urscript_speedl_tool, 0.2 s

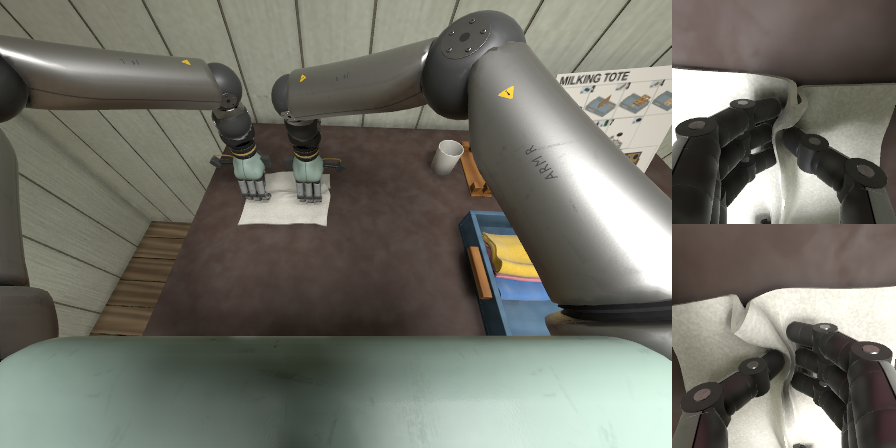R -70 546 445, 0 100 -2, -4 -2 -100, 6, tips 0 -9 143, 23 11 145, 0 15 147, -23 12 145. L -221 546 451, 0 100 -2, 5 2 100, 5, tips 0 8 142, 23 -11 145, 0 -15 147, -23 -11 145. Base. Head 0 58. Camera 1367, 0 85 53, 100 0 0

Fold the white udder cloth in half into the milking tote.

speedl(in_tool([-0.004, 0.003, -0.017, 0.00, 0.00, 0.00]), a=5) # right
rq_move(255) # right
set_thumb([0.000, 0.005, 0.000]) # right
set_index([0.000, 0.000, 0.000]) # right
set_middle([0.000, 0.000, 0.000]) # right
set_ring([0.000, 0.000, 0.000]) # right
speedl(in_tool([-0.004, 0.001, -0.015, 0.00, 0.00, 0.00]), a=5) # left
rq_move(255) # left
set_thumb([0.000, -0.005, -0.005]) # left
set_index([0.000, 0.007, -0.004]) # left
set_middle([0.000, 0.000, 0.000]) # left
set_ring([0.000, 0.005, 0.001]) # left
set_base([0.000, 0.000, 0.00])
set_head([0.00, 0.00])
